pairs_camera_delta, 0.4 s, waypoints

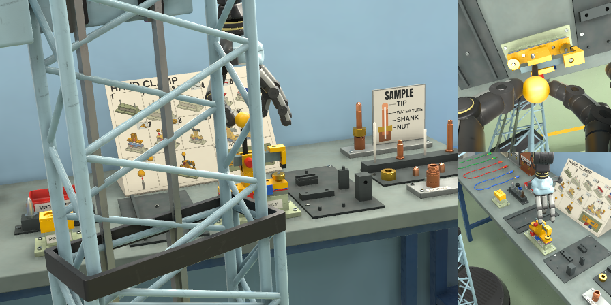R 28 -78 1549, 9 96 27, 99 -6 -12, 27, tips 0 -25 175, 30 94 176, 0 26 177, -30 94 176. Camera 585, -7 -96 -28

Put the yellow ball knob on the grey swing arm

position x=+3 y=+1 z=+2 rotation rx=+2.7 ry=+36.9 rz=+11.0 grip=-15 thumb thumb_x=+0 thumb_y=+13 thumb_z=-4 index index_x=+0 index_y=+0 index_z=+0 middle middle_x=+0 middle_y=-21 middle_z=-7 ring ring_x=+0 ring_y=+0 ring_z=+0
